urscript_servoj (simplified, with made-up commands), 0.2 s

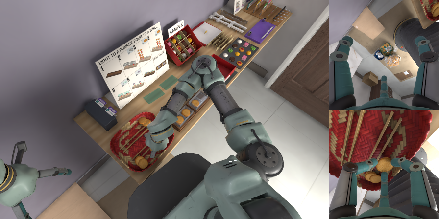R joints 91 26 -109 135 -139 93 74, 352 -85 55, 13 2 -99, -98 -17 -13, 35, tips 0 -26 146, 23 14 145, -21 13 146. L joints 120 61 -96 120 -111 126 -74, 378 304 294, 0 0 -100, 0 -100 0, 142, tips 0 82 147, 71 -41 147, -71 -41 147. Torso joints 300. Base. Camera 109 100 873, 38 -37 -85, -63 -77 5
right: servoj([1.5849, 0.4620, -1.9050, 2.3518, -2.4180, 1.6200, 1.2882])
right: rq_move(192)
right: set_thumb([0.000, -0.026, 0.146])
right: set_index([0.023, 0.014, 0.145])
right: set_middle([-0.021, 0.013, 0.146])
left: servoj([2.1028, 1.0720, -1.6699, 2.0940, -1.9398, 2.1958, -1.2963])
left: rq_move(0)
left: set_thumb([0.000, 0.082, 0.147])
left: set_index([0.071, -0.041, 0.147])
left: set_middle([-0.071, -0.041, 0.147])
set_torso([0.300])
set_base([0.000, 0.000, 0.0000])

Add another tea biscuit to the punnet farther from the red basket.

right: servoj([1.6114, 0.4814, -1.8865, 2.3591, -2.3717, 1.6261, 1.2618])
right: rq_move(218)
right: set_thumb([0.000, -0.022, 0.145])
right: set_index([0.019, 0.011, 0.144])
right: set_middle([-0.017, 0.010, 0.144])
set_base([0.000, 0.000, 0.0002])
